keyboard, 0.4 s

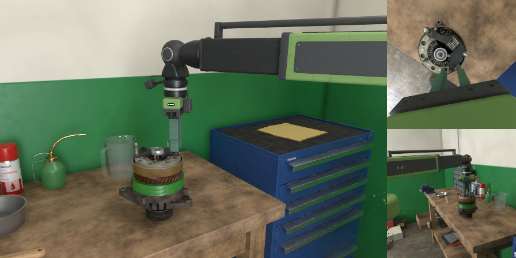R -49 276 835, 0 100 0, 15 0 99, 30. Camera 493, 0 26 97, 100 -1 0

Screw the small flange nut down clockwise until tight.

> r10
